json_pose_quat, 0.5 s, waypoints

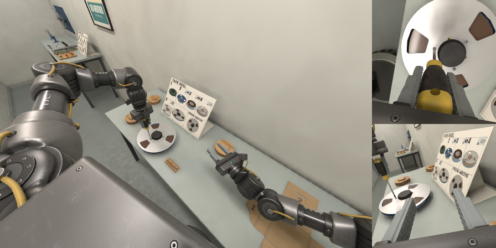R 497 97 211, 50 86 -9, 86 -50 0, 55. L 469 513 189, 0 0 -100, 98 -19 0, 33. Base. Head 30 46. Camera 120 41 750, 60 35 -72, 50 -87 0
{"right": {"position": [0.497, 0.097, 0.211], "rotation": [0.337, -0.639, -0.368, -0.585], "gripper": 0.055}, "left": {"position": [0.469, 0.513, 0.189], "rotation": [0.003, 0.772, 0.635, 0.000], "gripper": 0.033}, "base": [0.000, 0.000, 0.000], "head": [0.522, 0.804]}

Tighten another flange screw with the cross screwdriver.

{"right": {"rotation": [0.337, -0.639, -0.367, -0.586]}, "left": {"position": [0.471, 0.513, 0.189], "rotation": [0.002, 0.339, 0.941, 0.000], "gripper": 0.000}}
